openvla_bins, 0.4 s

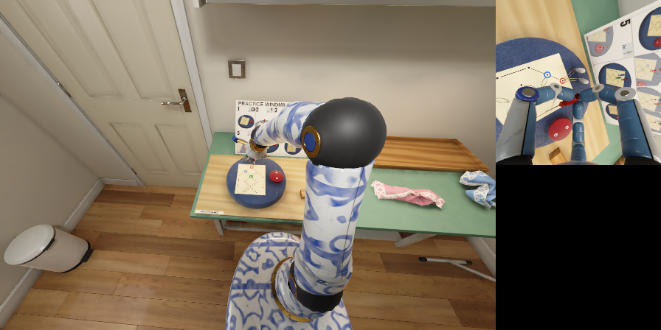R 22 -52 783, -9 15 98, 78 -61 17, 11, tips 0 -15 133, 10 6 132, -12 7 133. Base. Head 0 50. Camera 1540, 0 -64 -77

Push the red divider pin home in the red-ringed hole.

128 129 130 163 123 132 0 128 128 128 129 127 128 128 128 128 128 128 128 128 128
